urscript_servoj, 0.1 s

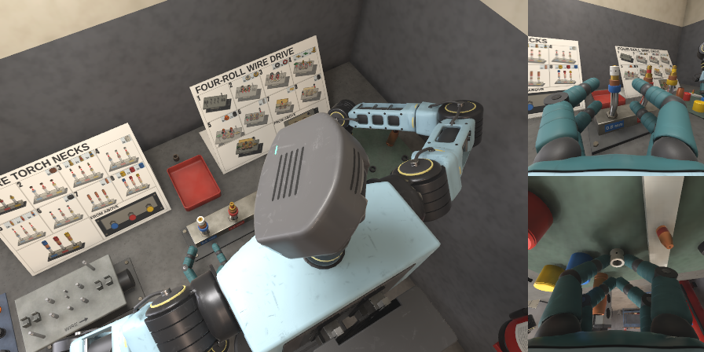R joints 51 67 -81 98 -89 82 -42, 327 -315 25, -41 15 -90, -34 -94 0, 13, tips 19 -13 131, 19 16 131, -19 6 130, -19 -6 130. L joints 29 56 -121 112 -101 -91 -141, 290 150 120, 90 -38 22, -39 -92 0, 42, tips 19 29 131, 19 -30 132, -19 -29 131, -19 29 131. Torso joints 779. Base. Camera -88 165 1079, 45 -23 -86, -49 -87 -2
servoj([0.8837, 1.1664, -1.4192, 1.7053, -1.5556, 1.4231, -0.7385]) # right
rq_move(225) # right
set_thumb([0.019, -0.013, 0.131]) # right
set_index([0.019, 0.016, 0.131]) # right
set_middle([-0.019, 0.006, 0.130]) # right
set_ring([-0.019, -0.006, 0.130]) # right
servoj([0.5111, 0.9695, -2.1054, 1.9515, -1.7675, -1.5927, -2.4563]) # left
rq_move(159) # left
set_thumb([0.019, 0.029, 0.131]) # left
set_index([0.019, -0.030, 0.132]) # left
set_middle([-0.019, -0.029, 0.131]) # left
set_ring([-0.019, 0.029, 0.131]) # left
set_torso([0.779])
set_base([0.000, 0.000, 0.0000])

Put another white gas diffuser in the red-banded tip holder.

servoj([0.8959, 1.1865, -1.4101, 1.7352, -1.5467, 1.4417, -0.7272]) # right
rq_move(255) # right
set_thumb([0.019, -0.004, 0.127]) # right
set_index([0.019, 0.001, 0.125]) # right
set_middle([-0.019, -0.005, 0.124]) # right
set_ring([-0.019, 0.006, 0.124]) # right
set_index([0.019, -0.029, 0.131]) # left
set_middle([-0.019, -0.028, 0.131]) # left
set_base([0.000, 0.000, -0.0003])
